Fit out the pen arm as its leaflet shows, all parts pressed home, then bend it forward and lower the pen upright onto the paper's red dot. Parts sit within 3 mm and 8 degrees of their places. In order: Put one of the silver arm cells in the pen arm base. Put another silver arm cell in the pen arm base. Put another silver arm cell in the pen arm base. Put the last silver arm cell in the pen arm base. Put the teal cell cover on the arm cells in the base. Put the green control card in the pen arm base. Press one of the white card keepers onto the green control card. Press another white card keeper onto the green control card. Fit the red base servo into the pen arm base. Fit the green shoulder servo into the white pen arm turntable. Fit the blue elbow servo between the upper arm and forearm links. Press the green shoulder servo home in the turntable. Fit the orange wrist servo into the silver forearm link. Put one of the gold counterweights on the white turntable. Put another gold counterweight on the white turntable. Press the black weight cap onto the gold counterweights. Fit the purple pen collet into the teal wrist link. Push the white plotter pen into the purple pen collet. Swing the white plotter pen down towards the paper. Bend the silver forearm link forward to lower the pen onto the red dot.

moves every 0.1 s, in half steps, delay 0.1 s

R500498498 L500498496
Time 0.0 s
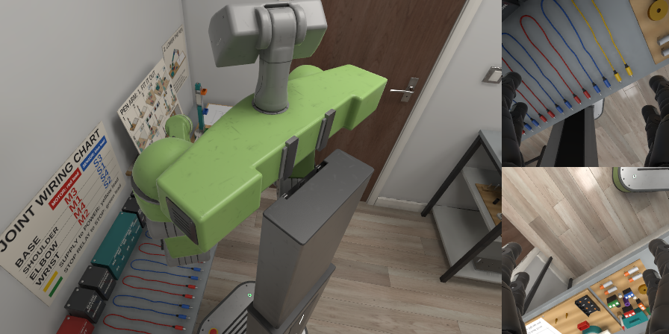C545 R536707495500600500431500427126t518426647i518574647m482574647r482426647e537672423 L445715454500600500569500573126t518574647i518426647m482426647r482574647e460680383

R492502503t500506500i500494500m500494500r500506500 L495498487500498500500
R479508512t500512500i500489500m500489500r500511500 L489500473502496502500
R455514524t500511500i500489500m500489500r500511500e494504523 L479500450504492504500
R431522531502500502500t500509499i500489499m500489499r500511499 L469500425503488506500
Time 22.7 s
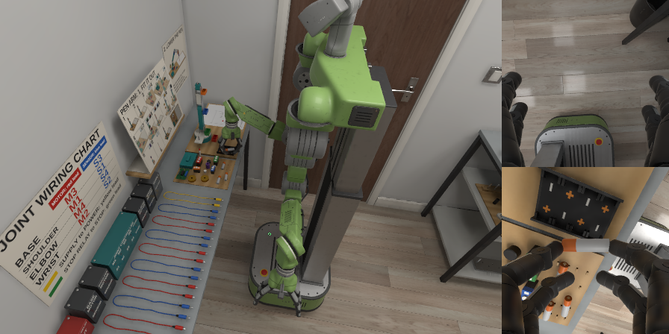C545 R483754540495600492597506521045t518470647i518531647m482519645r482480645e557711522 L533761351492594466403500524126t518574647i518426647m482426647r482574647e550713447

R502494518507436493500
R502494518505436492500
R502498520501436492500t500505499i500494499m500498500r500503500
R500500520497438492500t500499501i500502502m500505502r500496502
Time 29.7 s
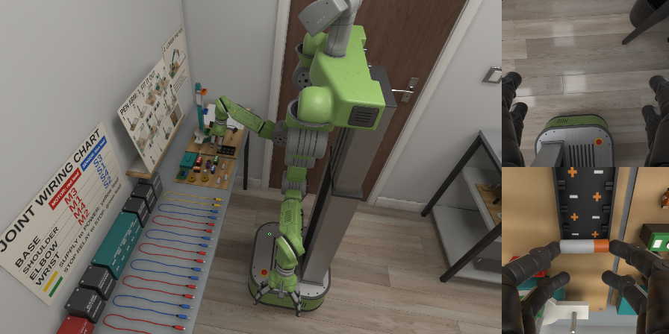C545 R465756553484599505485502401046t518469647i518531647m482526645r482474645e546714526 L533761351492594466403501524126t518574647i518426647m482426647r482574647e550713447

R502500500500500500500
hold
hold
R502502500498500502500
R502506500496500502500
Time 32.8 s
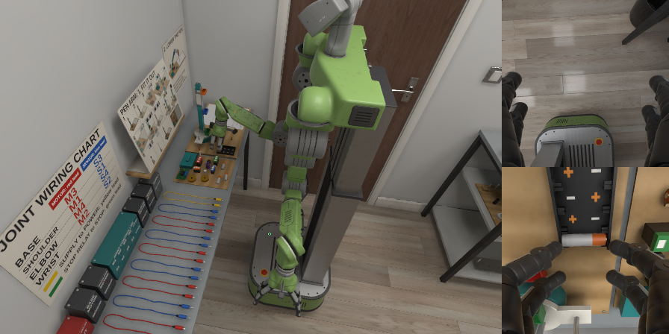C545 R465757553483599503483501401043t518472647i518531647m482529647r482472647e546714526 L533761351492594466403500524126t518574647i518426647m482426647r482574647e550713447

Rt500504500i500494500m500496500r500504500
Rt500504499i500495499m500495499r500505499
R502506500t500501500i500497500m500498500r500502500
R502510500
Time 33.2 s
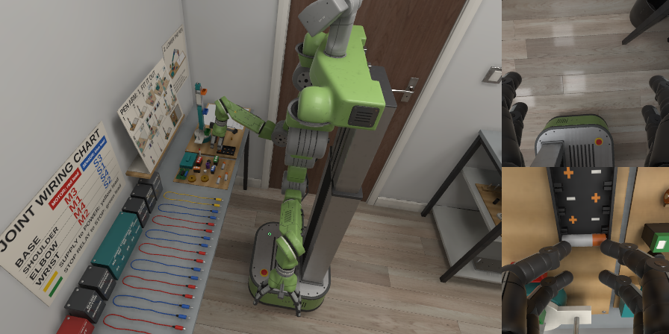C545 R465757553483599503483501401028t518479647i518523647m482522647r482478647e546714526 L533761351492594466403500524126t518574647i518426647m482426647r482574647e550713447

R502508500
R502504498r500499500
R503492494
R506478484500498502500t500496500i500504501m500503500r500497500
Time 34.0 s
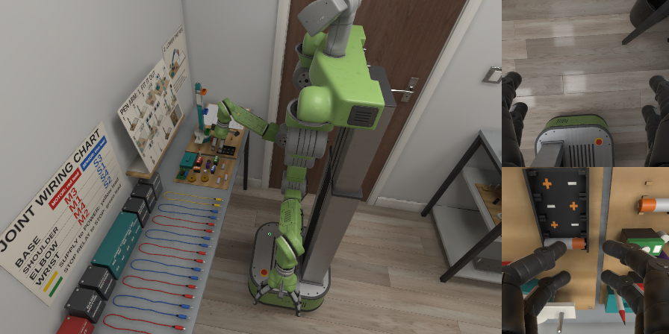C545 R467754544479598504486501401040t518471647i518528647m482527647r482473647e552715523 L533761352492594466403501524126t518574647i518426647m482426647r482574647e550713447

R534492395500492516500
R532496395501492514500
R526500396499492514500
R520504403499494514500m500501500r500499500
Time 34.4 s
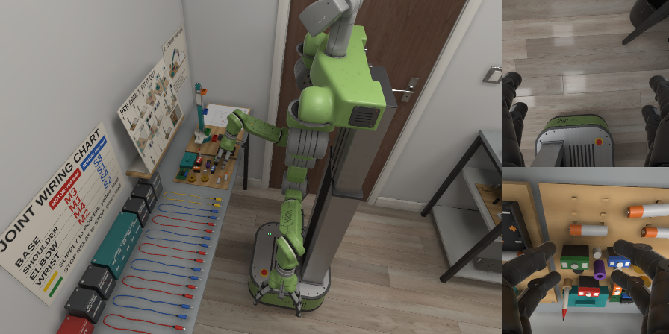C545 R474753522468595504491501400058t518463647i518537647m482537646r482463647e567716521 L533761351492594466403500524126t518574647i518426647m482426647r482574647e550713447

R511506425499494512500
R505508448499496508500
R501506474
hold
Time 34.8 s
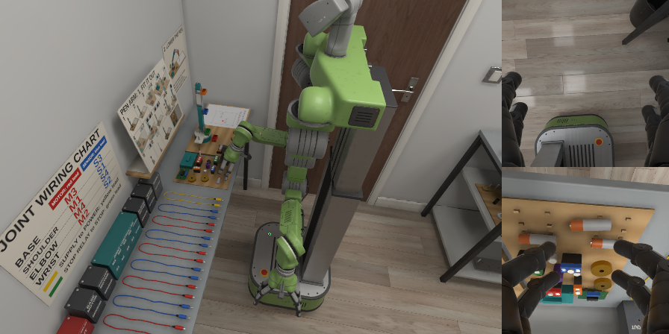C545 R476753507461592503494501400058t518463647i518537647m482537646r482463647e572716524 L533761351492594466403500524126t518574647i518426647m482426647r482574647e550713447

hold
hold
R502516502
R502534502
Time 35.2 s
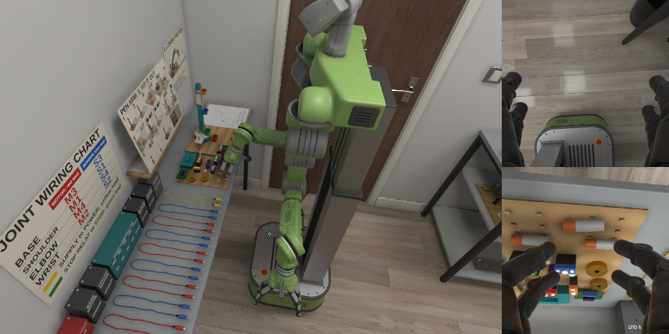C545 R476754505460592503494501400058t518463647i518537647m482537646r482463647e572716524 L533761351492594466403500524126t518574647i518426647m482426647r482574647e550713447

R502542502
R500538502t500503500i500497500m500497500r500503500
R500524502500498502500t500509500i500491500m500492500r500508500
Rt500512500i500488500m500488500r500512500
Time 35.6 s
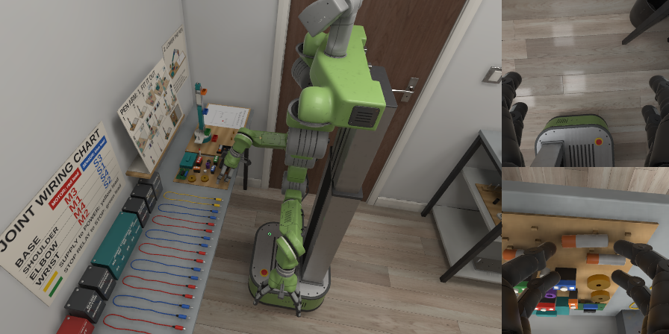C545 R476762505460592503494501400058t518463647i518537647m482537646r482463647e574717524 L533761351492594466403500524126t518574647i518426647m482426647r482574647e550713447

R502500500t500502500i500497500m500497500r500503500
Rt500502499i500494499m500496499r500504499
hold
Rt500507499i500492498m500495499r500505499
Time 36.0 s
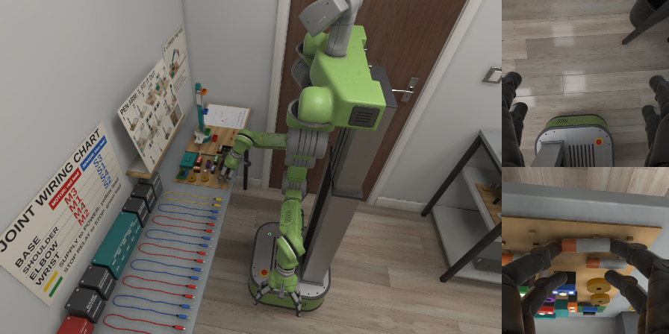C545 R476762505459591502495500400048t518468647i518532647m482529646r482471646e574717525 L533761351492594466403500524126t518574647i518426647m482426647r482574647e550713447

hold
hold
hold
Ri500492499
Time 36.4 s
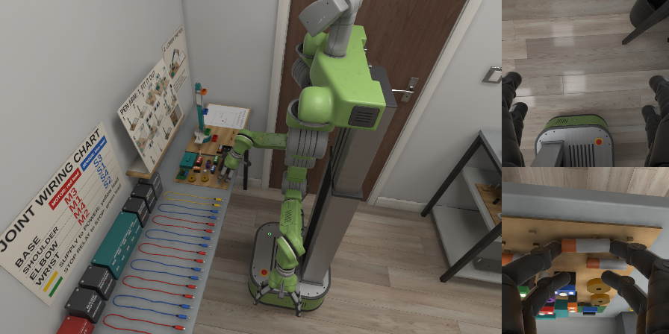C545 R476763505459591502495500400046t518469647i518531647m482525646r482475646e574717525 L533761351492594466403500524126t518574647i518426647m482426647r482574647e550713447

R502502500
R502504500
hold
hold
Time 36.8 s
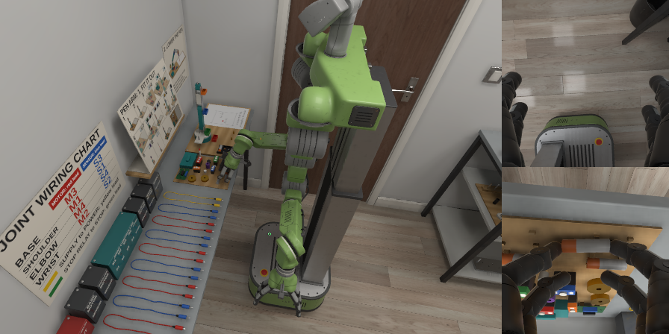C545 R476763505459591502495500400046t518469647i518532647m482525646r482475646e575717525 L533761351492594466403500524126t518574647i518426647m482426647r482574647e550713447

R502492504502492498500
R503482510504480496500
R504480522508460497500
R507486533511442495500
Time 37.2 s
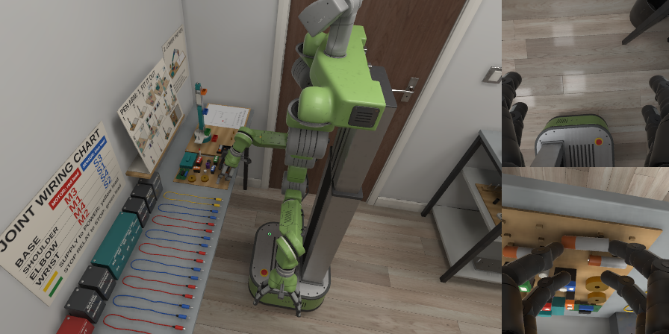C545 R476760506461592500505502400041t518472647i518529647m482525646r482475646e575716524 L533761351492594466403500524126t518574647i518426647m482426647r482574647e550713447

R506490539513432493500t500504499i500494499m500497500r500503500
R506492539515430491500
R500500498500502500500t500503500m500497500r500503500
Rt500502500i500497500m500497500r500503500
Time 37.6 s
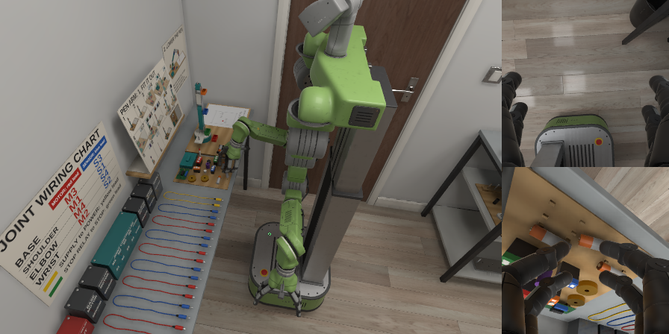C545 R478759513467594492547509412029t518477646i518522646m482522645r482478646e574716521 L533761351492594466403500524126t518574647i518426647m482426647r482574647e550713447

Rt500502500
Ri500498500m500498500r500502500
hold
Rt500497501i500504501m500504501r500496501
R502494502502492500500i500505501
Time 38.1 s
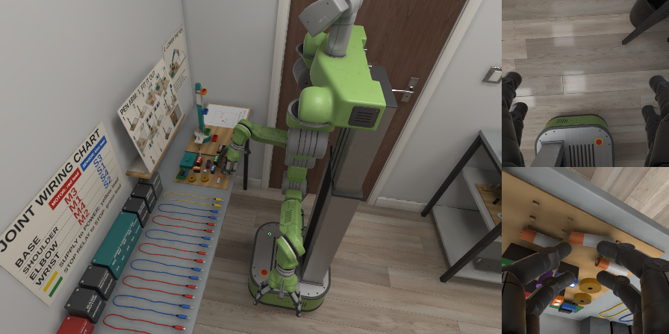C545 R477759511464593494533507406024t518479646i518520646m482520645r482480645e575716522 L533761351492594466403500524126t518574647i518426647m482426647r482574647e550713447

R502484502504478498500i500504501
R504482502508456497500t500494500i500507500m500507500r500493500
R506488501513436495500t500489500i500512500m500512500r500488500
R508494501515424493500t500489500i500512500m500512500r500489500
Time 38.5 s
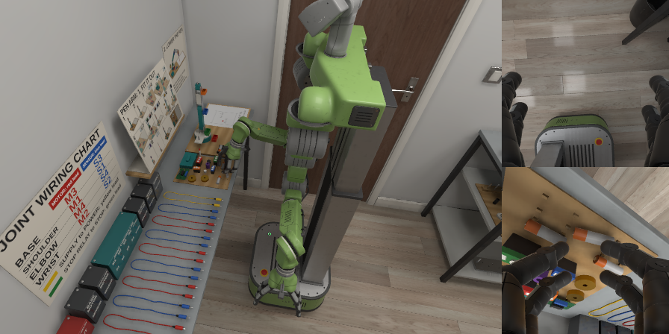C545 R478757511466594491548509413033t518475647i518524647m482524646r482476646e574716522 L533761351492594466403500524126t518574647i518426647m482426647r482574647e550713447

R508494501515420493500i500508500m500508500r500492500
R508494503515418493500
R508494503515418493500
R508494501515420495500
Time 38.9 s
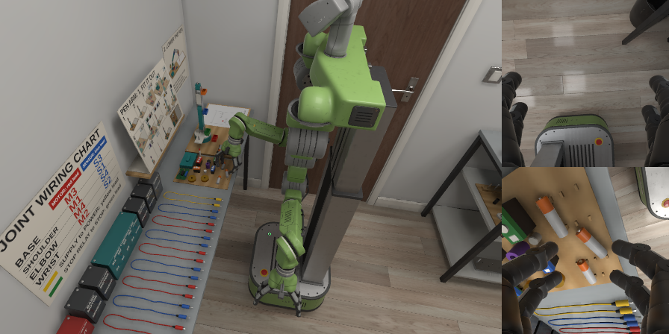C545 R480756511478596485588513453054t518465647i518535646m482535646r482465646e568715521 L533761351492594466403500524126t518574647i518426647m482426647r482574647e550713447

R508494501517420496500
R508494499517418494500
R508494501517418494500
R508494501515420493500
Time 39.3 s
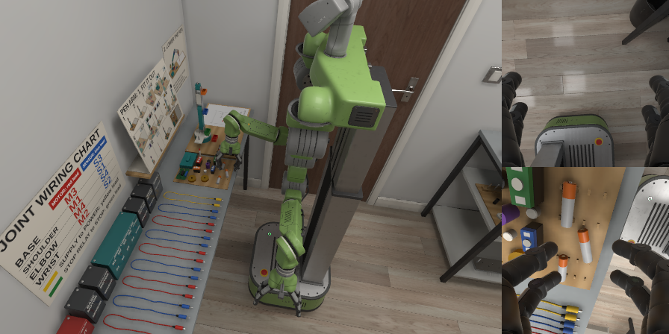C545 R482755511490599487599511511055t518464647i518536646m482536646r482464646e562713521 L533761351492594466403500524126t518574647i518426647m482426647r482574647e550713447

R508496499513420493500
R508496499511418493500
R506498499511418493500
R504498500507418493500
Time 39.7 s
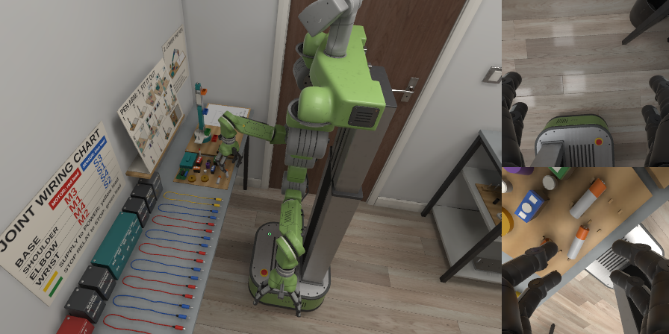C545 R483754511501600494576503564055t518464647i518536646m482536646r482464646e557709521 L533761351492594466403500524126t518574647i518426647m482426647r482574647e550713447

R504500500503418490500
R502502500499420490500
R502502498495420487500
R500504498495428487500
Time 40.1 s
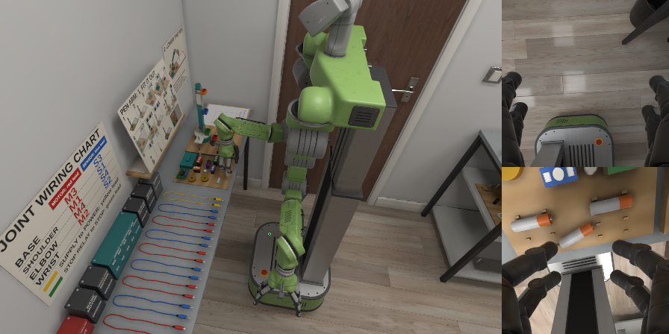C545 R484754511509600500534497594055t518464647i518536646m482536646r482464646e553704520 L533761351492594466403500524126t518574647i518426647m482426647r482574647e550713447

R500504500497442490500e482468496 Le500502500
R500504500497464494500
R502500500498484498500
hold
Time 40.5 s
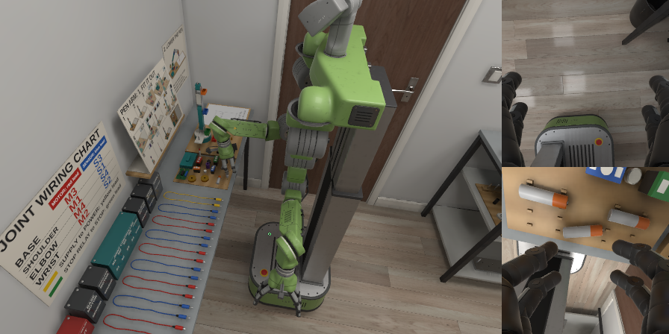C545 R484755511517598502486500599055t518464647i518536646m482536646r482464646e550699519 L533761351492594466403500524126t518574647i518426647m482426647r482574647e550714447

hold
hold
hold
R500510498
R500520498
